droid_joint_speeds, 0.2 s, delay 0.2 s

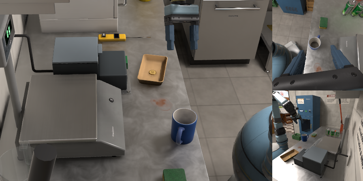R joints 58 0 -6 110 34 85 45, 459 -334 305, 41 43 -80, 85 -50 17, 69. Camera 1386 250 1032, -59 -49 -64, -65 76 3

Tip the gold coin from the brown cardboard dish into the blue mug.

[-0.01, 0.13, -0.02, 0.03, -0.41, -0.27, -0.50, 0.37]
